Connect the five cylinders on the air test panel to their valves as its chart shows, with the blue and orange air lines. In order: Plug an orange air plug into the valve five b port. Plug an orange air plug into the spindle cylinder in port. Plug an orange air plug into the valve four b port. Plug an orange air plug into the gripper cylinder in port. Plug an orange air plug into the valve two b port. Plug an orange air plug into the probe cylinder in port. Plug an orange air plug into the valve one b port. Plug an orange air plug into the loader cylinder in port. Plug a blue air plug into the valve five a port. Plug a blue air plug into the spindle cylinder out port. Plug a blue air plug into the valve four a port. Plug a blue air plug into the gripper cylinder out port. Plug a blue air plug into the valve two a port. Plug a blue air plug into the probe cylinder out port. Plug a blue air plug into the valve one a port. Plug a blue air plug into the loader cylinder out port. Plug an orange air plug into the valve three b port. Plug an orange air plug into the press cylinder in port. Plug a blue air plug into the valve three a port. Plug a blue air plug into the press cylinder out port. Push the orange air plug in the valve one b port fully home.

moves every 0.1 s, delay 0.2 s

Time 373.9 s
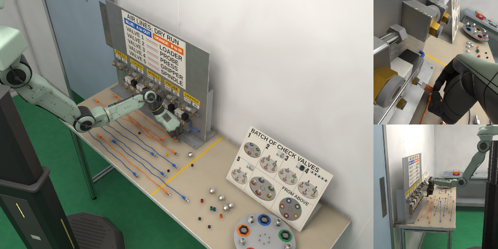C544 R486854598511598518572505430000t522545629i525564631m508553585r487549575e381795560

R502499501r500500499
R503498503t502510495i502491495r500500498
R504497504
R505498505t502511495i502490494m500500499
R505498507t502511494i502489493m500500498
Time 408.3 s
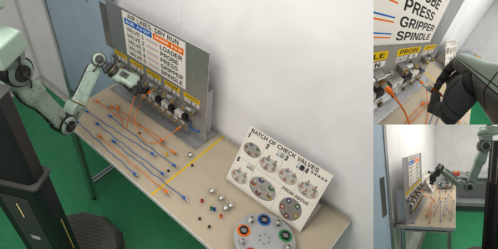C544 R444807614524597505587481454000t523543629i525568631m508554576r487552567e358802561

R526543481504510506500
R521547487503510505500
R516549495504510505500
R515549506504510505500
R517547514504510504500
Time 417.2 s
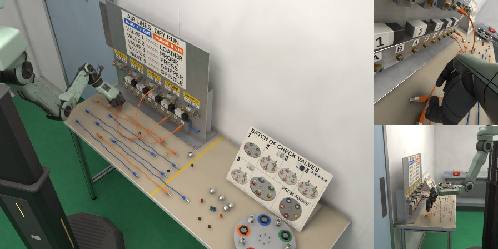C544 R398859660509599514587499450014t522533629i523580631m508552590r487548580e348796579

R500506499
R500501500
hold
hold
hold
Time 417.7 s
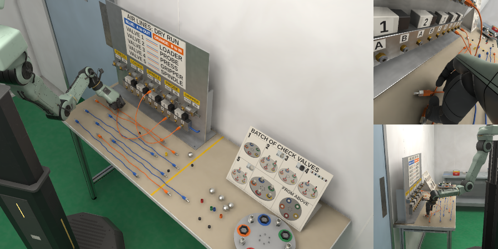C544 R398862660508599515587500451014t522533629i523580631m508552590r487548580e348796579

hold
hold
R500500499
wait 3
R505506507500499499500
R508512513500498499500
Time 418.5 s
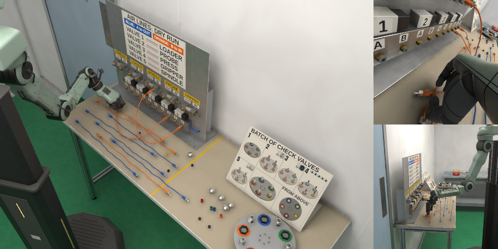C544 R398862660508599515587500451014t522533629i523580631m508552590r487548580e348797579

R506514510
R502512504
R500509500
R500506499
R500503500
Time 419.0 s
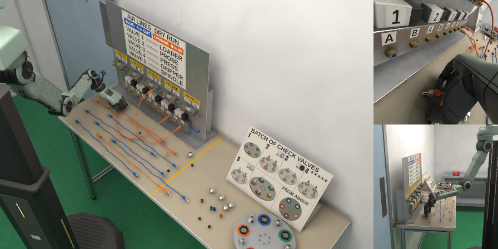C544 R400869664508599515588500453014t522533629i523580631m508552590r487548580e350794584

R500502500
hold
Rt500502500i501498500
Rt500505500i501495500
Ri501495500
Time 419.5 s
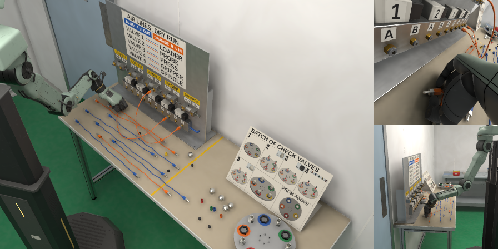C544 R400870664508599515588500453013t522533629i523579631m508552590r487548580e350794584

Ri500495500
Ri500495500
Rt500501500i501495500
Rt500502500i501495500
Rt500501499i500497498r500500499
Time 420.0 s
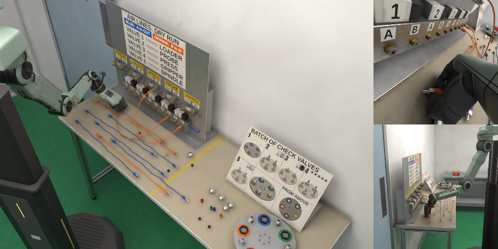C544 R400870664508599515588500453005t522538629i524572631m508552590r487548580e350794584

Rt501508496i501492495m500500497r500500497
Rt502515492i503486491m500500496r500500496
Rt502516492i503486492
R500496501t502517492i503485492m500500496r500500496
R500492500t501513495i501488495m500500496
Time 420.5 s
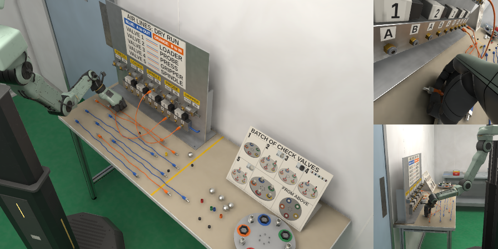C544 R400870664508599515588500453000t523541627i526568629m508552586r487548576e350794584

R500490498t500508497i501492497m500500496r500500497
R500488495t500506498i501494498m500500496r500501497
R500487495t500506497i500494497m500500496r500501497
R500489496t501508496i501493496r500501497
R501493498t500507496i501493496m500500497r500501497
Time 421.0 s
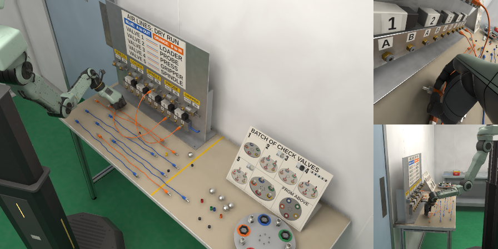C544 R400864662508599515588500453000t523541628i525568630m508552580r487549571e349795581

Rm500501497
R500500500t500507497r500501498
Ri501494497m500502499r499502499
R500501501
R499509504
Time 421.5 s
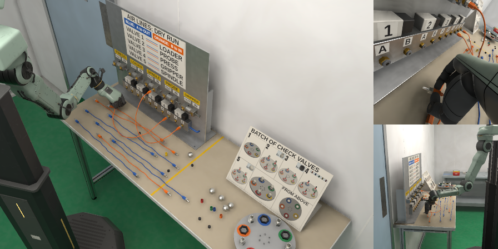C544 R400863662508599515588500453001t523541628i525568630m508554576r487551568e349796580

R499517507500499500500t501508497i502492497
R500516506
R500512502t501507497i501493497
R500506499t500502499i500498499
Rt499500500i499501500
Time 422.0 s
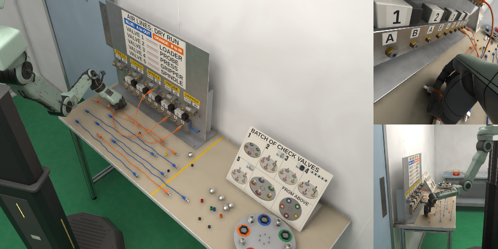C544 R400869664508599515589499454000t523542628i525567631m508554576r486552568e350794584

Rt500499500
Ri500502500
Rt500498500i500502500
Rt500497500i500503500
hold
